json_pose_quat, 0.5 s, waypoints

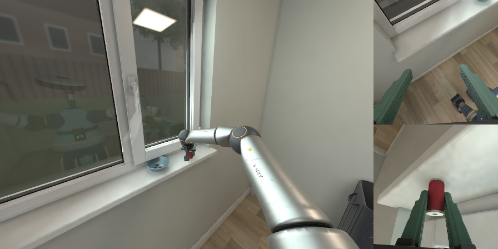R 634 -529 30, 41 -51 -76, 79 62 1, 25. L 366 243 359, 49 -32 -81, -49 -87 5, 80. Camera 112 -60 422, 74 -62 -27, -64 -77 0
{"right": {"position": [0.634, -0.529, 0.030], "rotation": [0.315, 0.411, 0.842, -0.149], "gripper": 0.025}, "left": {"position": [0.366, 0.243, 0.359], "rotation": [0.099, 0.922, -0.234, 0.293], "gripper": 0.080}}

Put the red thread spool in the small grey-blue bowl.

{"right": {"position": [0.607, -0.523, 0.071], "rotation": [0.300, 0.470, 0.824, -0.102], "gripper": 0.000}}
